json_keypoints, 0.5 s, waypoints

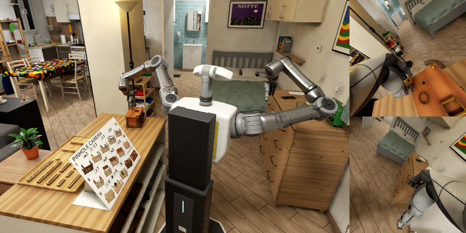R 546 -237 327, 0 0 -100, 100 0 0, 104, tips 9 -10 133, 25 112 135, 7 113 135, -11 113 131. L 375 777 118, 0 -1 -100, -91 -42 0, 23, tips 15 -31 134, 26 -71 136, 7 -70 135, -11 -46 60. Base. Camera -930 -368 808, 79 44 -42, 49 -87 0
{"right": {"points": [546.3, -236.9, 447.0, 484.2, -237.2, 327.1, 607.9, -237.2, 326.9], "thumb": [8.8, -10.0, 133.1], "index": [24.9, 112.2, 134.9], "middle": [6.5, 112.7, 135.3], "ring": [-11.4, 113.1, 131.3]}, "left": {"points": [374.7, 777.5, 238.4, 355.8, 767.4, 118.5, 394.5, 785.6, 118.4], "thumb": [15.5, -31.5, 133.6], "index": [26.5, -70.5, 135.8], "middle": [6.7, -70.4, 135.3], "ring": [-10.8, -46.2, 60.1]}, "base": [0.0, 0.0, 0.000]}

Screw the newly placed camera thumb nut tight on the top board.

{"right": {"points": [546.5, -238.0, 446.8, 484.5, -238.0, 326.8, 608.2, -238.0, 326.7]}, "left": {"points": [376.8, 775.2, 238.9, 372.7, 752.5, 119.0, 381.1, 797.3, 118.8], "thumb": [15.4, -30.1, 133.6], "index": [26.7, -71.9, 135.4], "middle": [6.7, -71.4, 134.4], "ring": [-10.8, -44.1, 66.1]}, "base": [0.1, 0.0, 0.000]}
